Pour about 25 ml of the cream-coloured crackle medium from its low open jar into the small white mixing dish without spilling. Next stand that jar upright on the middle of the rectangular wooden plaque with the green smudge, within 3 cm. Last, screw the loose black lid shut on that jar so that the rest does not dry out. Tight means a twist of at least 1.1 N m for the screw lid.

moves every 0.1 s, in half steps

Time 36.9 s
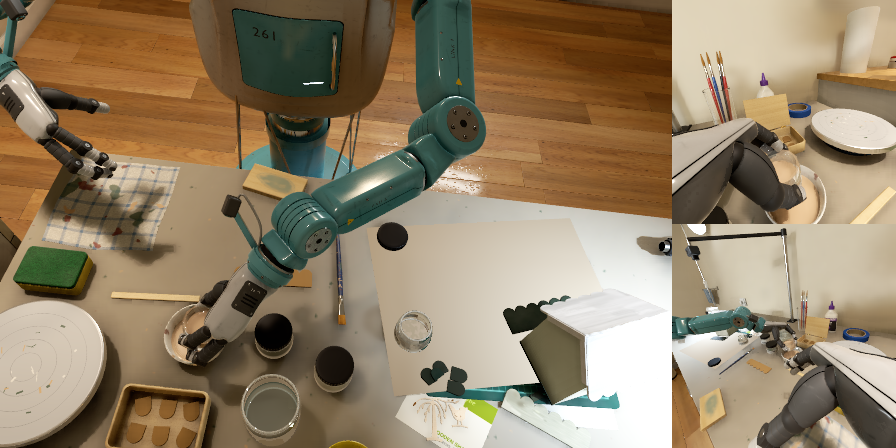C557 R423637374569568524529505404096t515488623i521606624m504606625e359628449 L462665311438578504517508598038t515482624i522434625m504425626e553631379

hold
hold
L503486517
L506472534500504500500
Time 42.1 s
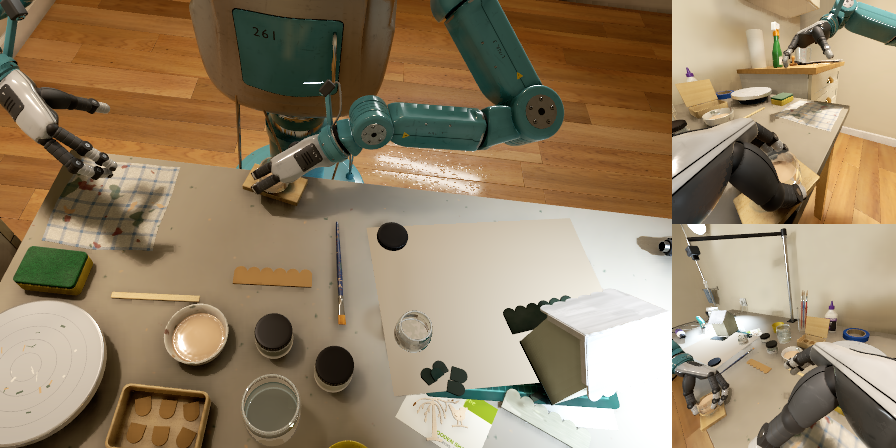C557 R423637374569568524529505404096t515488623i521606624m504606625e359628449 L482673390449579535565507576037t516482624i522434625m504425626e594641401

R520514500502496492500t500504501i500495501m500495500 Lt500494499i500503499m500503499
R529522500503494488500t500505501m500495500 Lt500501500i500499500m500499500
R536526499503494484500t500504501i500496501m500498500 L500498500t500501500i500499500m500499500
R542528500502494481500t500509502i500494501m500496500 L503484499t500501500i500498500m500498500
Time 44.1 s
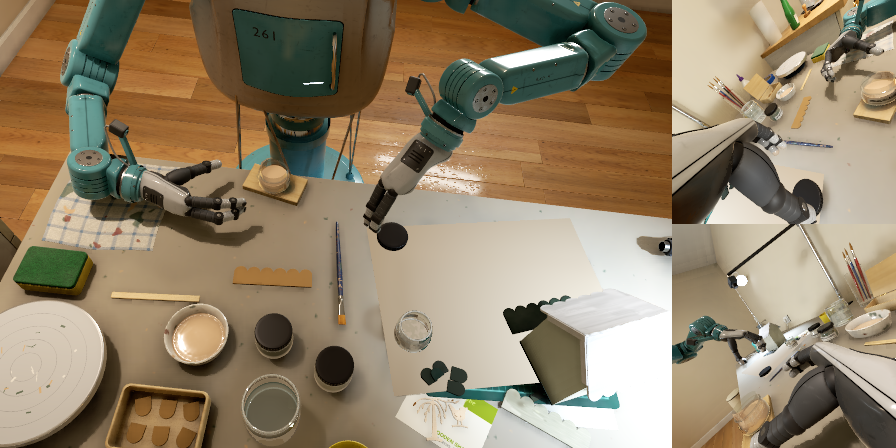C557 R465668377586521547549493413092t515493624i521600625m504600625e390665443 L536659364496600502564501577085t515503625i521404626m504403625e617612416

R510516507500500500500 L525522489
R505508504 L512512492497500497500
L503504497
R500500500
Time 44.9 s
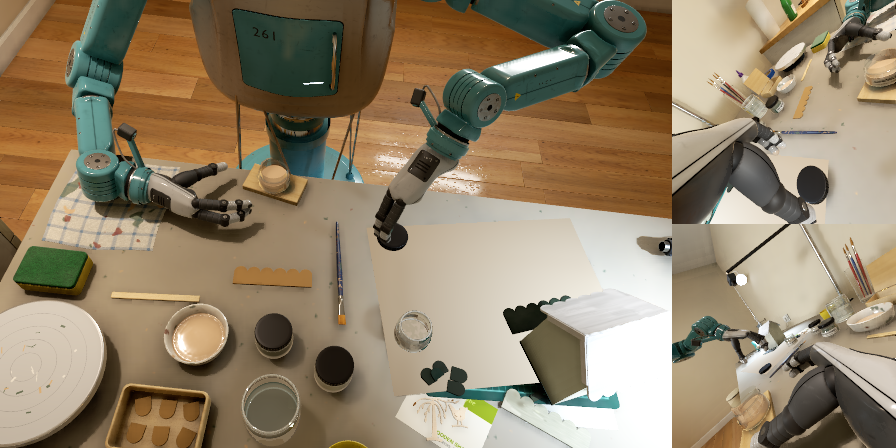C557 R467670378586521547549493413089t515495625i521598625m504599625e391666444 L539663362500600499564500577083t515502625i521405626m504404625e618612417

R534508518t500506500i500494500m500495500 L499532502t500496500i500504500m500505500
R540510523t500503500i500495500m500495500 L498538499t500496500i500504500m500504500
R545510526t500502500m500498500 L498542499t500499500i500501500m500501500
R545506526t500508501i500494501m500496500 L500540500t500491500i500506500m500503499
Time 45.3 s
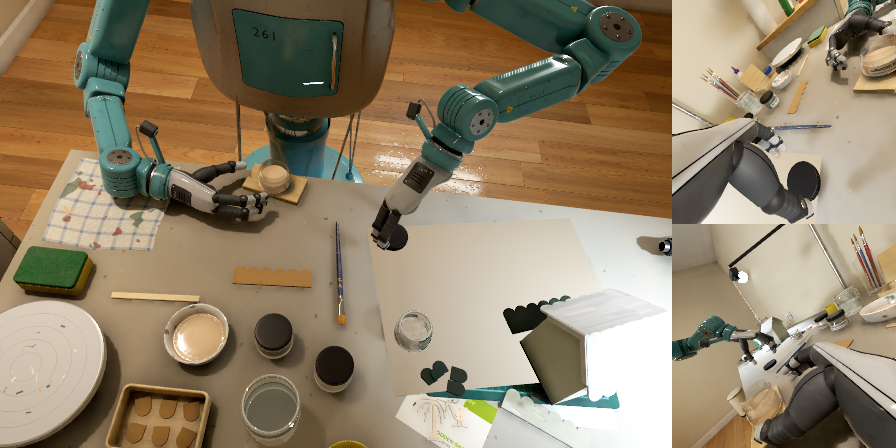C557 R475672383586521547549493413074t515502625i521591625m504591625e394668447 L539670362500600500564500577073t515497625i521410626m504410625e617615417

R538506522t500500499i500498500m500499500 L501534503t500499500i500500499m500501500
R529506518t500505500i500496500m500498500 L499528502t500493500i500505500m500503500
R523504513t500498500i500502500m500501500 L500520500t500502500i500498500m500499501
R515502509t500498500 L501514498m500499500
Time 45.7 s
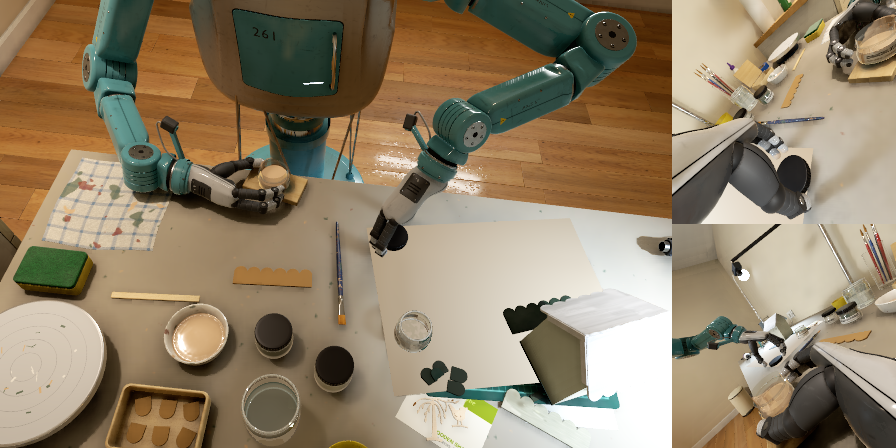C557 R482673387586521547549493413067t515506625i521587625m504589625e396670449 L539676363500600500564500577065t515492625i521413625m504412625e617617417

R507502503m500501500
L500502500
R500500500
hold
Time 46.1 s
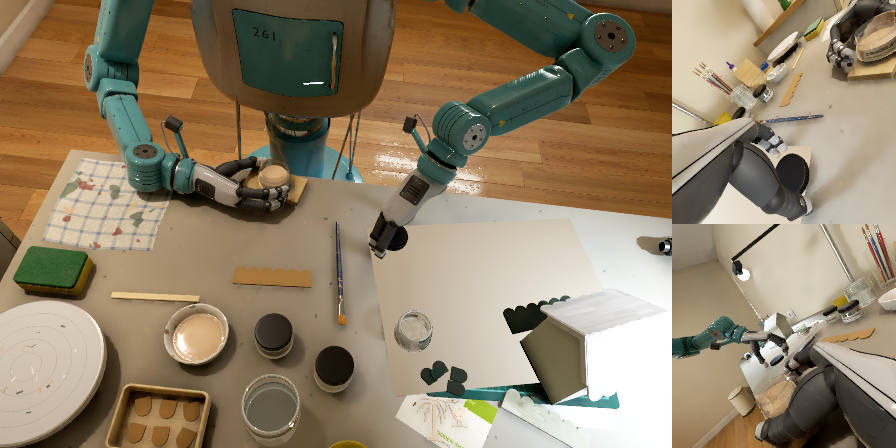C557 R483673387586521547549493413071t515504625i521590626m504590625e397670449 L539677363500600500564501577069t515495625i521411625m504411625e617617417

hold
Rt500501500m500498500 Li500502500m500502500
Rt500504500i500497500m500495500 Lt500497500i500505500m500505500
Rm500495500
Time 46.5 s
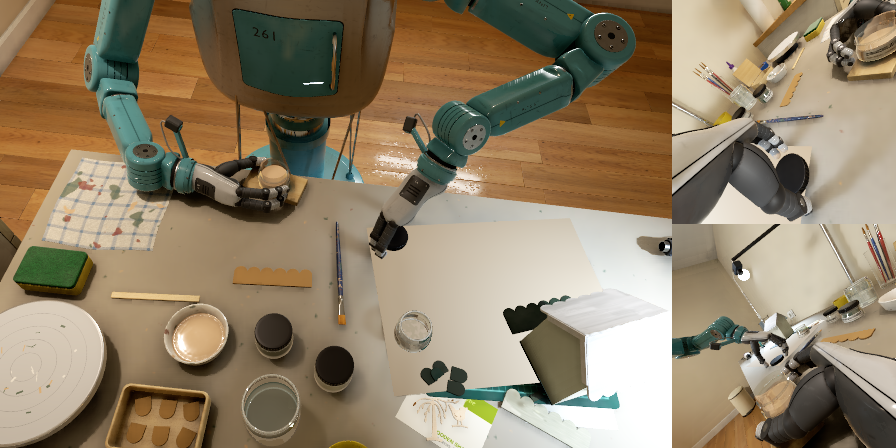C557 R483673387586521547549493413069t515505625i521589626m504588625e397670449 L539677363500600500564501577067t515495625i521413625m504413625e617617417

Rt500504500i500497500m500495500 Lt500497500i500505500m500505500
Rt500504500i500496500m500495500 Lt500497500i500505500m500505500
Rt500504500m500495500 Lt500497500i500505500m500505500
Rt500504500i500496500m500495500 Lt500497500i500505500m500505500
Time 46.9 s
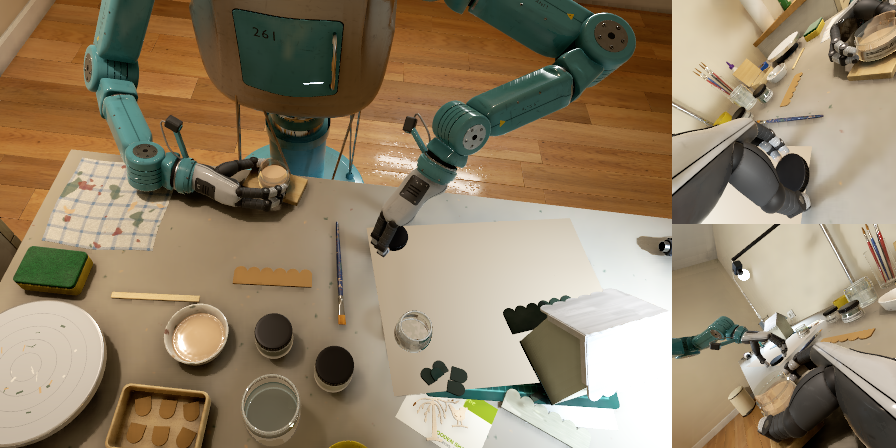C557 R483673387586521547549493413058t515510625i521584626m504581625e397670449 L539677363500600500564501577057t515491625i521419625m504419625e617617417

Rt500504500i500496500m500495500 Lt500496500i500505500m500505500
Rt500504500i500496500m500495500 Li500505500m500505500
Rt500499500i500496500m499500500 Lt500501500i500505500m500505500
Ri500495500m500501500 Lt500492499i500504499m500502499
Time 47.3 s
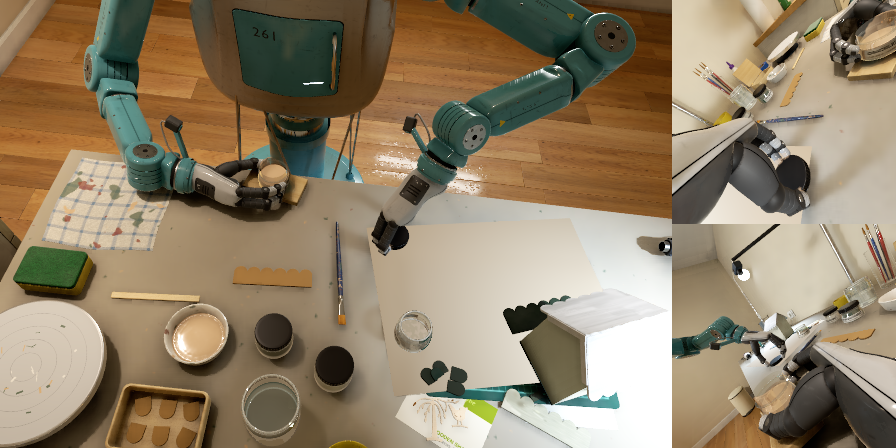C557 R483673387586521547549493413053t515511625i521580626m504579626e397670449 L539677363500600500564501577051t515490625i521424626m504424626e617617417

Ri500495500 Lt501480497i500509498m500504498
Ri500494500 Lt502470495i499515497m501507498
Rt500504499i500497499m500498499 Li499516497
Rt501516498i500492498m500494498 Lt502471494i499519496m501512498
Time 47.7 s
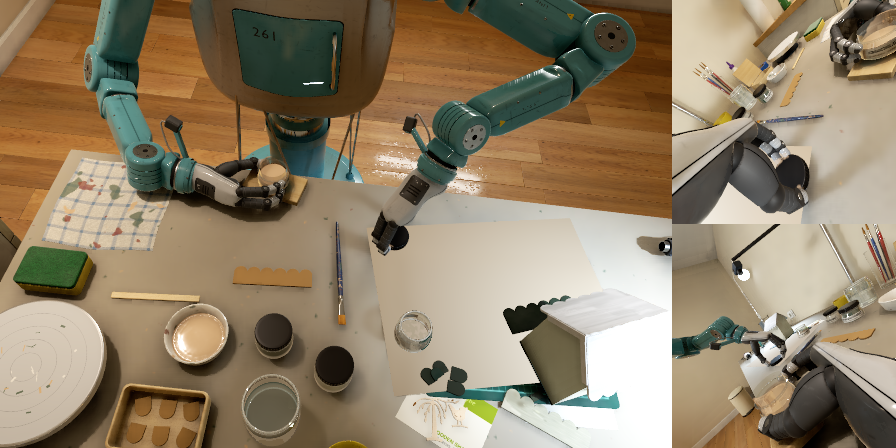C557 R483673387586521547549493413052t515510624i521575626m504579625e397670449 L539677363500600500564501577048t516486624i521424625m504423625e617617417

Rt501526496i500486497m500491498
Rt502529495i500483496m500491498 Lm500512497
Rt502529494i499481496m500490498
hold
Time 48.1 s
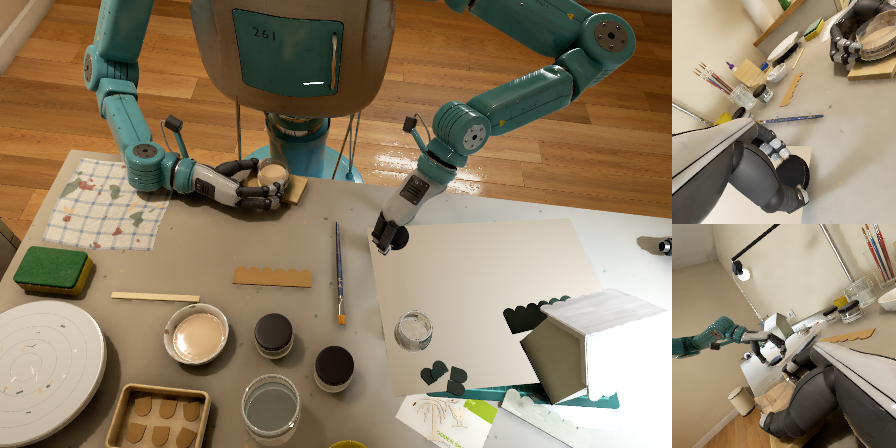C557 R483673387586521547549493413048t516513624i521575625m504577625e397670449 L539677363500600500564501577047t516487625i521425625m504424625e617617417

Rm500490498
hold
hold
L500488500
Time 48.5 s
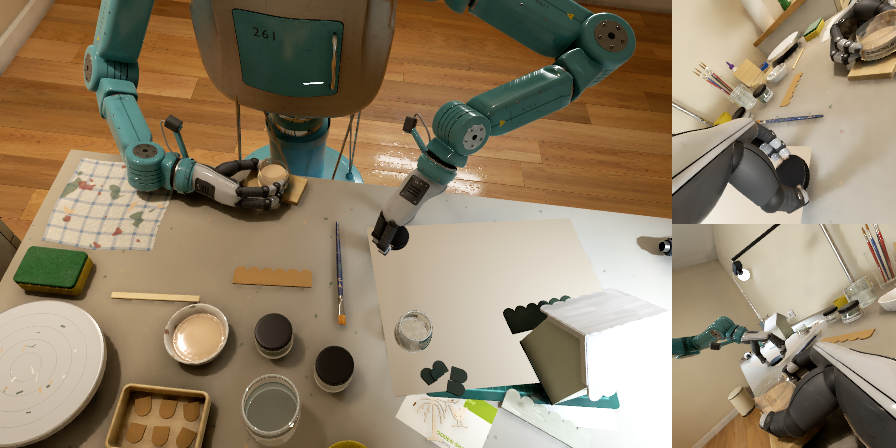C557 R483673387586521547549493413047t516513624i521575625m504577625e397670449 L539677363500600500564501577047t516487625i521425625m504424625e617617417

L497472501
L492450503
L483436508
L466426517e491480476
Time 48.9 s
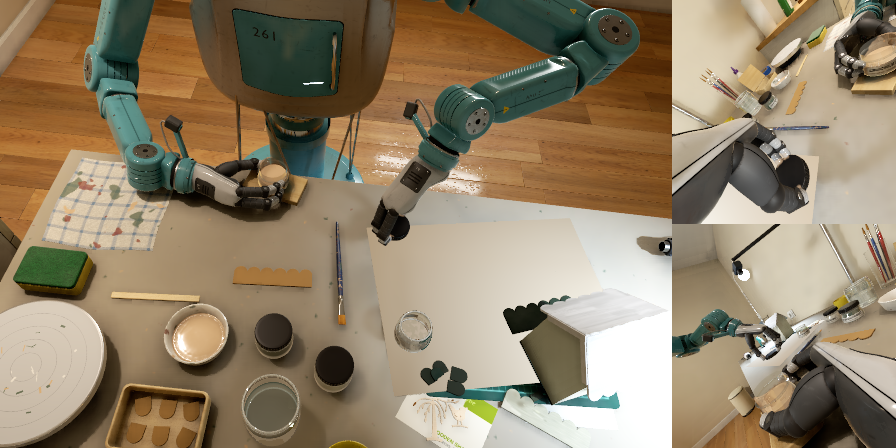C557 R483673387586521547549492413047t516513624i521575625m504577625e397670449 L537668363500600499564501577047t516487625i521425625m504424625e617615416

L445428528
L426448536
L413472541
L407486543
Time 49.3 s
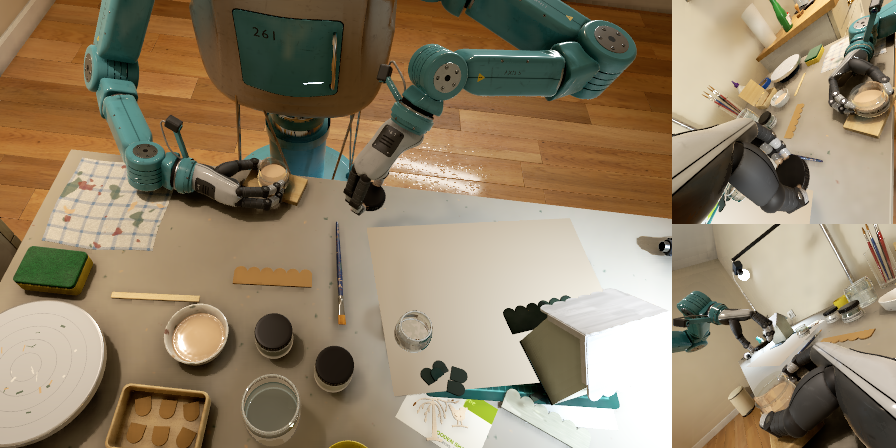C557 R483673387586521547549493413047t516513624i521575625m504577625e397670449 L523657370500600499564500577047t516487625i521425625m504424625e610615405

L403492543
L403494543e400522416
Rt500528494 L403496543e391516421
L406500545
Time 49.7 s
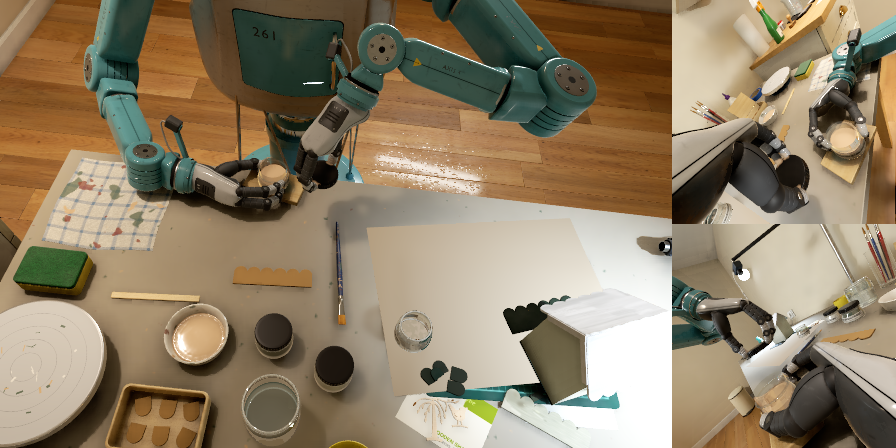C557 R483673387586521547549493413047t516513624i521575625m504577625e397670449 L503655380500600499564500577047t516487625i521425625m504424625e590620387

L414506542
L431516534
L445526528
L463528518
